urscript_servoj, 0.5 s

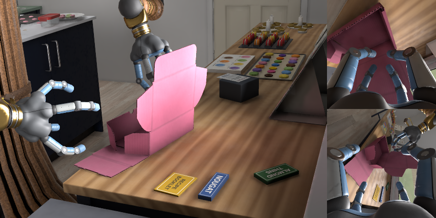R joints 103 62 -115 106 132 -56 -35, 510 -321 957, 31 90 -32, 87 -14 47, 160, tips 0 -92 179, 85 0 178, 0 88 179, -88 0 179. L joints 36 59 -94 116 38 -88 -7, 648 2 959, 41 -11 -90, -6 99 -15, 50, tips 0 35 179, 35 0 179, 0 -35 179, -34 0 179. Torso joints 418. Base. Camera 1238 -1339 1411, -38 86 -34, 92 39 -5
servoj([1.8062, 1.0859, -2.0152, 1.8419, 2.3115, -0.9690, -0.6036]) # right
rq_move(47) # right
set_thumb([0.000, -0.092, 0.179]) # right
set_index([0.085, 0.000, 0.178]) # right
set_middle([0.000, 0.088, 0.179]) # right
set_ring([-0.088, 0.000, 0.179]) # right
servoj([0.6256, 1.0383, -1.6425, 2.0316, 0.6623, -1.5355, -0.1244]) # left
rq_move(190) # left
set_thumb([0.000, 0.035, 0.179]) # left
set_index([0.035, 0.000, 0.179]) # left
set_middle([0.000, -0.035, 0.179]) # left
set_ring([-0.034, 0.000, 0.179]) # left
set_torso([0.418])
set_base([0.000, 0.000, 0.0000])

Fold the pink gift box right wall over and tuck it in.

servoj([1.8643, 1.1171, -2.0727, 1.8759, 2.3434, -0.9326, -0.8564]) # right
rq_move(69) # right
set_thumb([0.000, -0.083, 0.179]) # right
set_index([0.074, 0.000, 0.178]) # right
set_middle([0.000, 0.078, 0.179]) # right
set_ring([-0.077, 0.000, 0.179]) # right
servoj([0.5163, 0.9818, -1.4617, 1.9151, 0.9093, -1.6041, -0.0200]) # left
rq_move(189) # left
set_index([0.035, 0.001, 0.179]) # left
set_ring([-0.035, 0.000, 0.179]) # left
set_base([0.000, 0.000, 0.0003])
